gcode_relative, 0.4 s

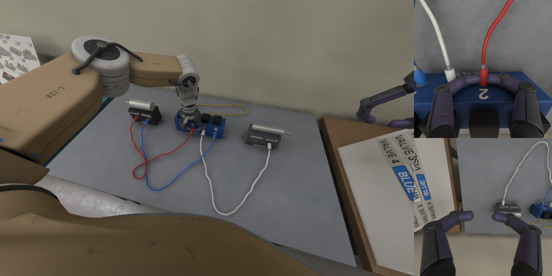R 380 -298 329, 1 0 -100, 0 100 0, 30, tips 0 -24 130, 0 23 130. L 479 191 34, 0 0 -100, -2 100 0, 7, tips 0 13 129, 0 -11 130. Base. Head 14 54. Camera 91 18 561, 56 15 -81, 25 -97 0

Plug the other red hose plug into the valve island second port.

T1 G91 G1 X-0.9 Y-0.3 Z0.2
T2 G91 G1 X2.2 Y0.5 Z0.3 A0.0 B0.0 C0.0 S11.7
T2 M100 (thumb) 0.0 18.5 9.4
T2 M100 (index) 0.0 -28.1 18.3
M100 (base) -0.3 0.0 0.0
